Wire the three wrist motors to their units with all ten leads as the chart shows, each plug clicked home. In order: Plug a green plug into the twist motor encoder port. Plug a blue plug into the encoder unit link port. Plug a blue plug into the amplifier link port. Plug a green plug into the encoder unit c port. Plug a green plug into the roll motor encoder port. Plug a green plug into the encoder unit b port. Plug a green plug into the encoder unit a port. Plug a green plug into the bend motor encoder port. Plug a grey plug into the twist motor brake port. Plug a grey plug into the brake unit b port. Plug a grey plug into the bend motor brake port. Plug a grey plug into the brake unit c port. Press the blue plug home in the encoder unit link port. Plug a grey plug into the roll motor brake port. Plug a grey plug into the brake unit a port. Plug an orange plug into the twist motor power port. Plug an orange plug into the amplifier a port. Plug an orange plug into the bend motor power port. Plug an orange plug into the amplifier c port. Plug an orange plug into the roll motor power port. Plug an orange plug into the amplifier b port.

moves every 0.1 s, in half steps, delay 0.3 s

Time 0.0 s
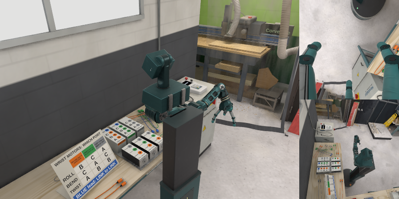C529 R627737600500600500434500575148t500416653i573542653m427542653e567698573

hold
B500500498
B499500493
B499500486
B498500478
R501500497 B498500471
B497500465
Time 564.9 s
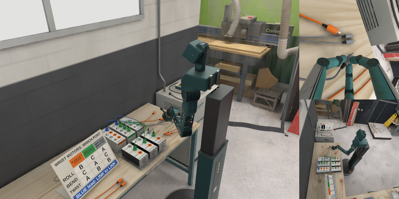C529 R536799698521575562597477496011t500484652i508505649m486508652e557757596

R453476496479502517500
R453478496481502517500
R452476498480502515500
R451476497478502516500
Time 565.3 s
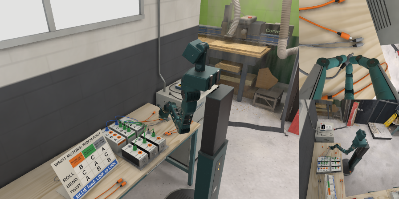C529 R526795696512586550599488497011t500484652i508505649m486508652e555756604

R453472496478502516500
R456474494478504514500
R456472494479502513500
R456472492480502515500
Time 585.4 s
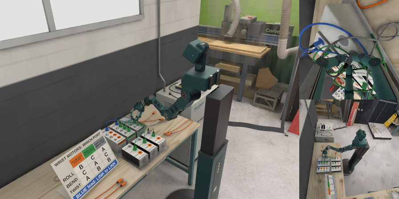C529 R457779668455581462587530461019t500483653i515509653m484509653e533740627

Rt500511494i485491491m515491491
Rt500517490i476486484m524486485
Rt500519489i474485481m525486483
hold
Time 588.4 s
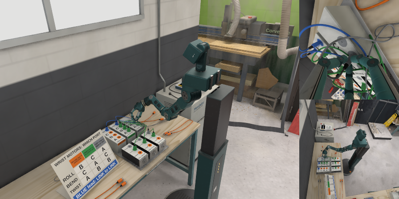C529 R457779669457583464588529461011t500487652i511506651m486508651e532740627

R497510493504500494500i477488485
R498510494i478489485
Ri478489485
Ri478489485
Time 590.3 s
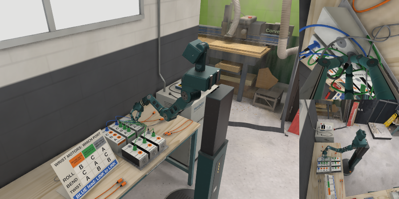C529 R457780669463587468589525463011t500487651i511506651m487508652e531741626

Rt499517490i480491487m522486485
Rt499518489i477489485m524485483
Rt499518489i478490485m524485483
Rt499518489i478490485m524485483
Rt499518489i478490485m524485483
Rt499518489i478490485m524485483
Rt499518489i478490485m524485483
R499496498t499518489i478490485m524485483
R500494500t499518489i478490485m524485483
Rt499518489i478490485m524485483
R500492500t499518489i478490485m524485483
Rt499518490i478490486m524485483
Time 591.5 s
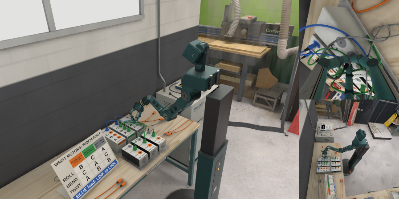C529 R457780669463587468590525463011t500487651i511506651m486508652e531741626

R499492498t499518490i478490486m524484483
Rt499518490i478490486m524484483
Rt499518489i478490486m524484483
Rt499518489i478490486m524484483
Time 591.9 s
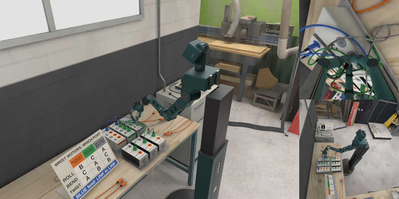C529 R457780669463587468590524463010t500487651i511506651m486508652e531741626

Rt499518489i478491486m524484483
Rt499518489i478491486m524484483
Rt499518489i478491486m524484483
R501498497500500500500t499518489i478491486m524484482
Rt499518489i478491486m524484482
Rt499518489i478491486m524484482
Rt499518489i478491486m524484482
R499500498500500500500t499518489i478491486m524484482
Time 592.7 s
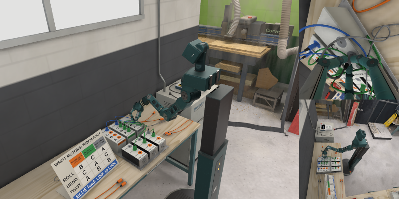C529 R457780669463588469590524463010t500487651i511506651m486508652e531741626

Rt499518489i478491486m524484482
Rt499518489i479491486m524484482
Rt499518489i479491486m524483482
Rt499517490i480492488m523484483
Rt499509496i490496495m512492493
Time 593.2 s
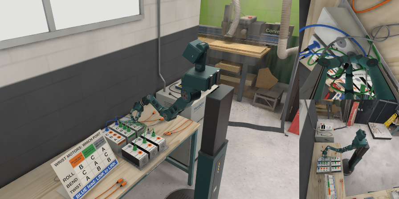C529 R457780669464588469590524463010t500487651i510506651m486508652e531741626

Rt500499500i500500501m501500500
Ri501501500m499500500
R502500499t500499500i502501500m499501500
Rt500499499i502501499m499501499
Rt500497499i503502499m498501499
Rt500497499i503502500m497501499
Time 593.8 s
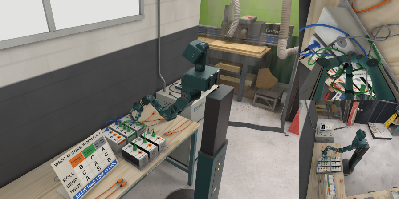C529 R457779669463588469590524463014t500485652i512507652m485509652e531741626

Rm498501500
R500500500t500498501i503502501m500500501
Rt500498501m500500501
R500494500i503502501
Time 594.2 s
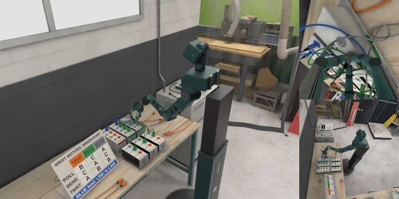C529 R457779669463588469590524463020t500482651i514508651m483510651e531741626

R501484502498500501500
R502478504
R503480503t500498500m499501500
R508478503t500497500i502501500m498501500
R512468508
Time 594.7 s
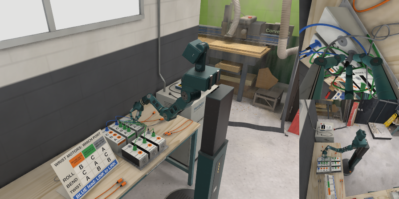C529 R457777669463587468590524463024t500480652i518510652m482510652e531740626

R514462512
R514460514
R514460514
R514460514
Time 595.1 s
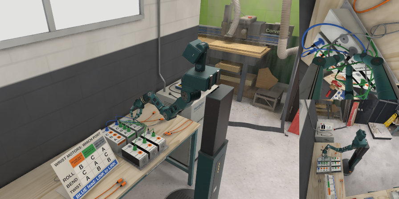C529 R459772670463587468590524463028t500477652i519511652m481511652e531740627

R514460512
R514460512
R514460512
R515462511
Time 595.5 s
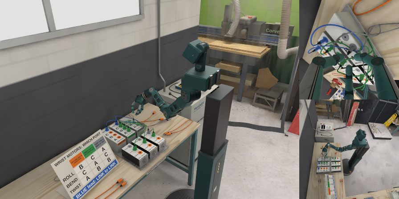C529 R462763673463587468590524463029t500477652i520511652m480511652e532738630

R512472508
R506486504
hold
hold
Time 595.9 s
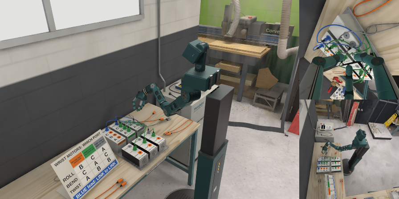C529 R465755675463587468590525463029t500477652i520511652m480511652e532735634

R501502502
R512508508504500498500t500501500i498499500m502499500
R525518518506502493500t500504498i494496497m507496497
R542530528510502487500t500501500i499499500m501499500
R554538536515502483500t500504499i495497498m505497498
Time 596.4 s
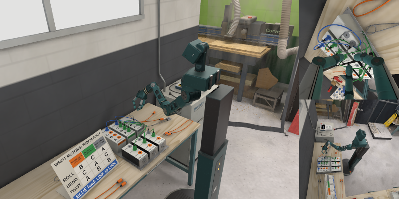C529 R465754676463587468590524463029t500477652i520511652m480511652e532735635

R559542538516502482500t500499502i502501502m497502502
R559544538516502482500t500501500i499499500m501499500
R557544537518502480500t500498501i503502501m497502501
R557544537518502480500i502501501
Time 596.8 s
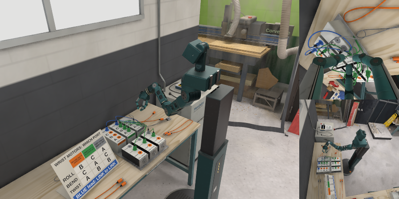C529 R474760682470592475591520463022t500479651i516509651m484509651e535736635

R557544537518502480500
R558544535517502478500
R560542534517502478500
R561542533518502480500
